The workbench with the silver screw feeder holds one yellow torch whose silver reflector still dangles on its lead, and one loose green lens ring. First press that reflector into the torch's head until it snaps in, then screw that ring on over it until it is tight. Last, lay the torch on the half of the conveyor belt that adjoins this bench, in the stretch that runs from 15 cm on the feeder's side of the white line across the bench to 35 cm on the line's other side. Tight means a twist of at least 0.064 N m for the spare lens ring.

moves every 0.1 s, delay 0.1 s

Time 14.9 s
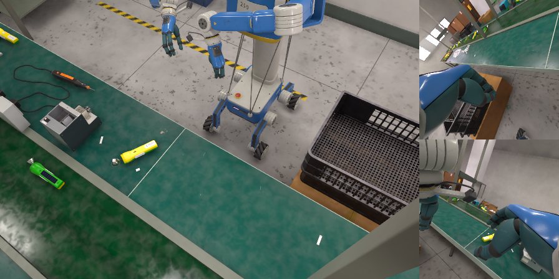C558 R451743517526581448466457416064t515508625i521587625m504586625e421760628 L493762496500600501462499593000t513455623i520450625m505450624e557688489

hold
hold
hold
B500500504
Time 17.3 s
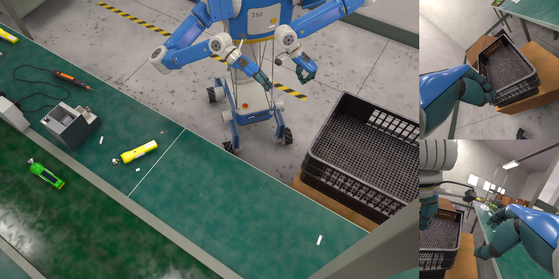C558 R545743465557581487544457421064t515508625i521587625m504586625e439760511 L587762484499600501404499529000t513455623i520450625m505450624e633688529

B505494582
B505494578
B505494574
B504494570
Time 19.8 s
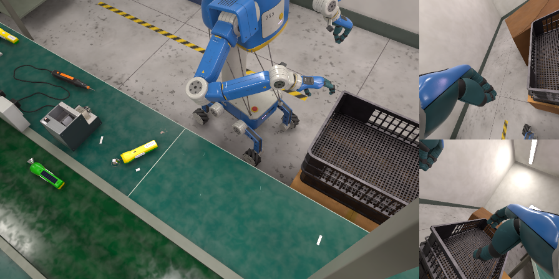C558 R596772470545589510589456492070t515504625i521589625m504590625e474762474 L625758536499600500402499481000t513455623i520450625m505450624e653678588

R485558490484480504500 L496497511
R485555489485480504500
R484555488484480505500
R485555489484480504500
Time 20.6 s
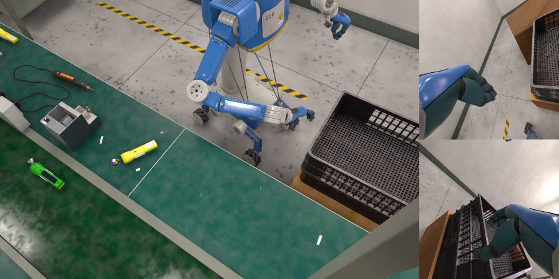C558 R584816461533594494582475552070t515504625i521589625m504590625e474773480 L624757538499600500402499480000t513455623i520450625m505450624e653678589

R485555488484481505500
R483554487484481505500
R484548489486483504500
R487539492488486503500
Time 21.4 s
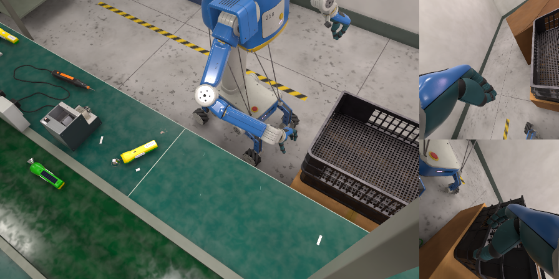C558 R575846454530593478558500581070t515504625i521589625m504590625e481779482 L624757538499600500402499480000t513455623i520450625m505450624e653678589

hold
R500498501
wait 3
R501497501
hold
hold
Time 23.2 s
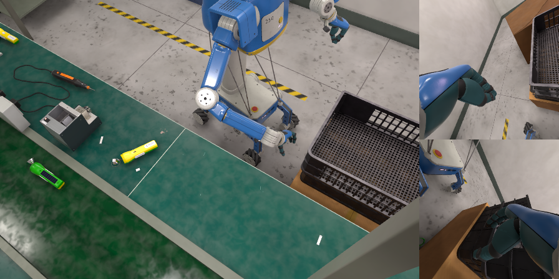C558 R575853454530593478558500581070t515504625i521589625m504590625e481788482 L624765538499600500402499480000t513455623i520450625m505450624e653686589

R500528501e502527501 L500528502e501527497
R500528501e502527501 L500529501e501527497
R500526501e501526501 L500526501e501526498
R500522501e501524500 L500523501e500525499
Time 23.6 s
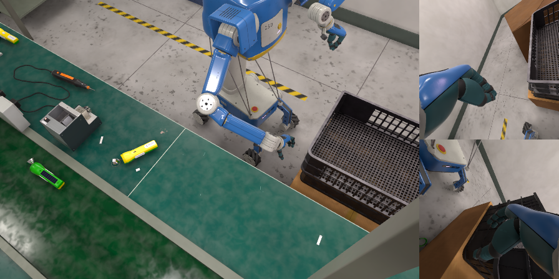C558 R575864454530593478558500581070t515504625i521589625m504590625e482797482 L624776538499600500402499481000t513455623i520450625m505450624e653696588

R500521501e500524500 L500522502e500524500
R500521501e500524500 L500522502e500524500
R500522501e501524500 L500522501e500524500
R500522501e500524500 L500522501e500524500
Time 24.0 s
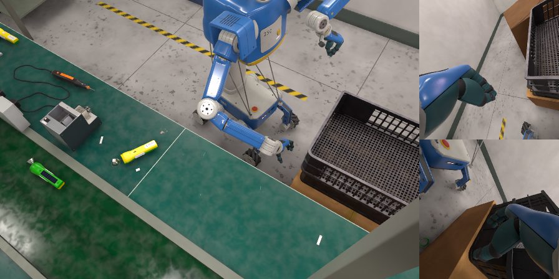C558 R575873454530593478558500581070t515504625i521589625m504590625e482806482 L624785538499600500402499480000t513455623i520450625m505450624e653705588

R500523501e500524500 L500523501e500525500
R500523501e501525500 L500524502e500525500
R500522501e501524500 L500523502e500525500
R500521500e500524500 L500522501e500524500
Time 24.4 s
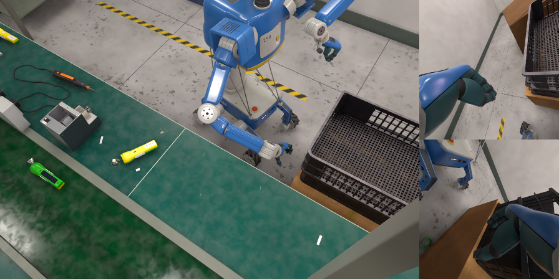C558 R575882454530593478558500581070t515504625i521589625m504590625e482816482 L624794538499600500402499480000t513455623i520450625m505450624e653715588

R500522500e500524500 L500522501e500524500
R500522501e500524500 L500522501e500525500
R500524501e501525500 L500524501e501525499
R500523501e501524500 L500523501e500525499
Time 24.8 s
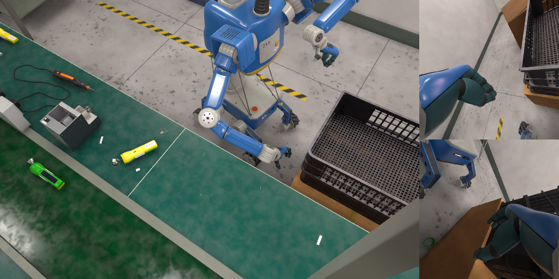C558 R575891454530593478558500581070t515504625i521589625m504590625e481825482 L625803538499600500402499481000t513455623i520450625m505450624e653724588

R499522501e501524500 L500523501e500524499
R500521501e500523500 L500522501e500523500
R500521500e500523500 L500521501e500523500
R500521500e501523500 L500521501e500523500
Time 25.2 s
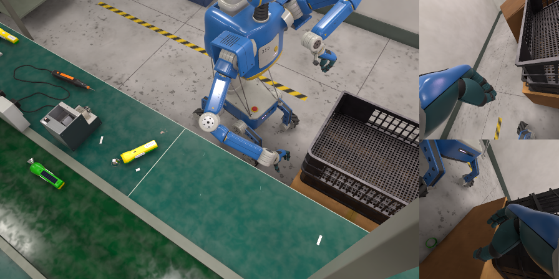C558 R575900455530593478558500581070t515504625i521589625m504590625e482834482 L625812538499600500402499480000t513455623i520450625m505450624e653733588

R500520501e500523500 L500521501e500523500
R500522501e500524500 L500523502e500524499
R500522501e500524500 L500523502e500524500
R500523500e501524500 L500523501e500525499
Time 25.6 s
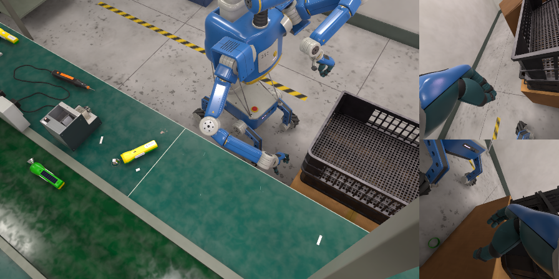C558 R575909454530593478558500581070t515504625i521589625m504590625e482843482 L625821538499600500402499480000t513455623i520450625m505450624e653741588

R500521500e500523500 L500521501e500524500
R500522500e501524500 L500522501e500525499
R500522501e500524500 L500522501e500524500
R500522501e500524500 L500523501e500524499
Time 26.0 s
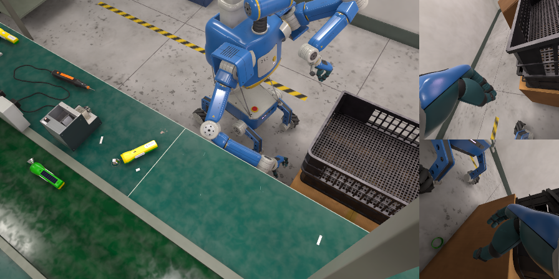C558 R575918454530593478558500581070t515504625i521589625m504590625e482852482 L625830538499600500402499480000t513455623i520450625m505450624e653750588

R500522501e500524500 L500522501e500524500
R500522500e500524500 L500522501e500524499
R500522500e501524500 L500523501e500524499
R500522500e501524500 L500523501e500524499
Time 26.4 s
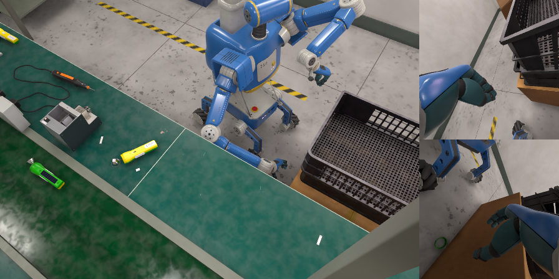C558 R575927454530593478558500581070t515504625i521589625m504590625e482861482 L625838538499600500402499480000t513455623i520450625m505450624e653759588

R500521501e500523500 L500522501e500523500
R500522501e500523500 L500522501e500524500
R500522501e500524500 L500522501e500524500
R500521500e500524500 L500522501e500524500
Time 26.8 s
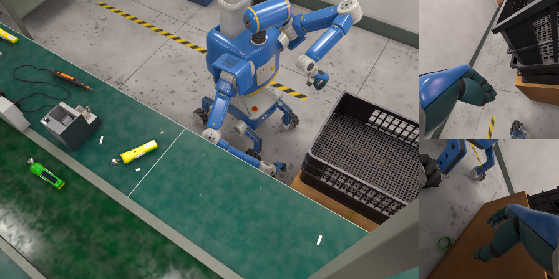C558 R575936455530593478558500581070t515504625i521589625m504590625e482869482 L625847538499600500402499481000t513455623i520450625m505450624e653768588

R500519500e500523499 L500520501e500523501
R500516500e499521498 L500516501e499521502
R500512501e499517499 L500513501e499517502
R500509500e499512499 L500509501e500512501
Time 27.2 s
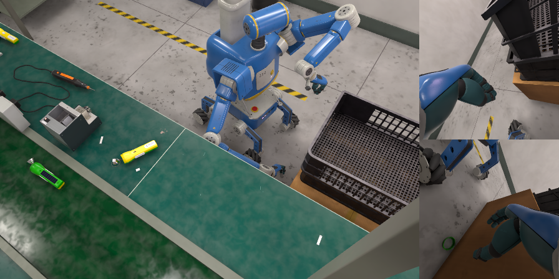C558 R575943454530593478558500581070t515504625i521589625m504590625e481877482 L625855538499600501402499480000t513455623i520450625m505450624e653776589

R500505500e500507500 L500505501e500507499
R500502500
hold
hold
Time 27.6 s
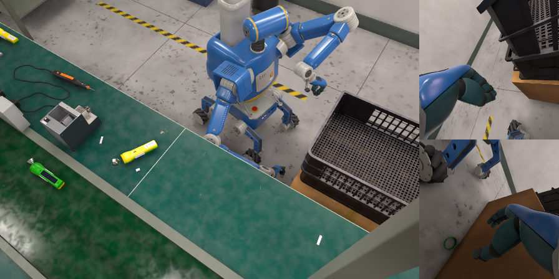C558 R575945454530593478558500581070t515504625i521589625m504590625e481879482 L625857538499600500402499480000t513455623i520450625m505450624e653778589

R500500501 L499501500
R500505501e500506500 L499506500e500507499
R500513500e500514500 L500513501e500515499
R500522500e501522500 L500522501e501523499
R500527500e502526501 L500528501e501526497
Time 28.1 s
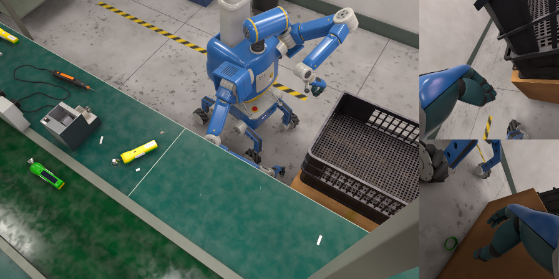C558 R575949454530593478558500581070t515504625i521589625m504590625e481883482 L625860538499600500402499480000t513455623i520450625m505450624e653782589

R500527501e501527501 L500528501e501526497
R500524500e501525501 L500525501e500525499
R500522500e500524500 L500523501e500525500
R500522500e500524500 L500523501e500525500
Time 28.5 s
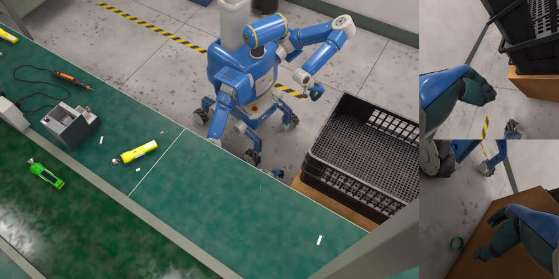C558 R575959454530593478558500581070t515504625i521589625m504590625e482893482 L624871538499600500402499481000t513455623i520450625m505450624e653792588

R500520501e499523500 L500520501e500523501
R500514501e498520499 L500514501e499520503
hold
L500501500
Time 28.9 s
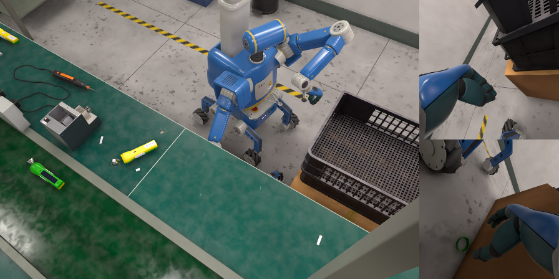C558 R575966455530593478558500581070t515504625i521589625m504590625e481900482 L624878538499600501402499480000t513455623i520450625m505450624e653799589

hold
R500500500
R500500500 L500500501
hold
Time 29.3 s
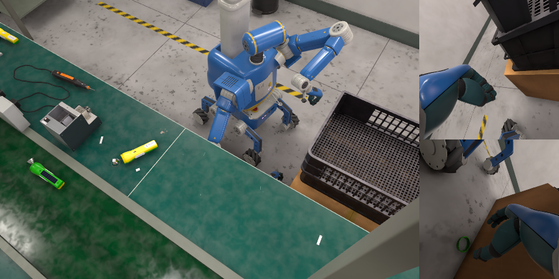C558 R575967455530593478558500581070t515504625i521589625m504590625e481900482 L625878538499600500402499480000t513455623i520450625m505450624e653799589

R502505499
R506514498
R510526496
R514534495
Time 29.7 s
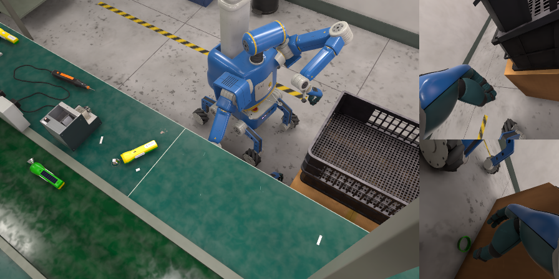C558 R576970454530593478558500581070t515504625i521589625m504590625e485903482 L625878538499600500402499480000t513455623i520450625m505450624e653799589

R514535495499500500500
R514531496
R510524497
R507516498
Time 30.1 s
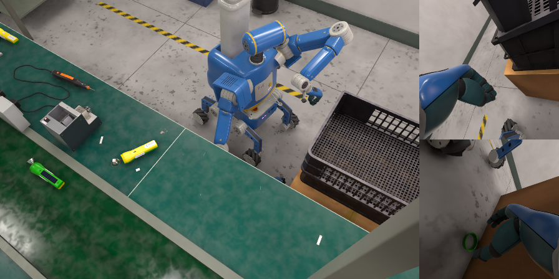C558 R581983452530593478558500581070t515504625i521589625m504590625e495908483 L625878538499600500402499480000t513455623i520450625m505450624e653799589

R504509499
hold
hold
hold
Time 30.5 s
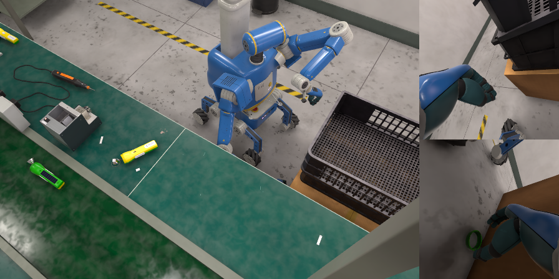C558 R583987451530593478558501581070t515504625i521589625m504590625e497909484 L625878538499600500402499480000t513455623i520450625m505450624e653799589

R501505499
R502512497
R504518497
R504519496
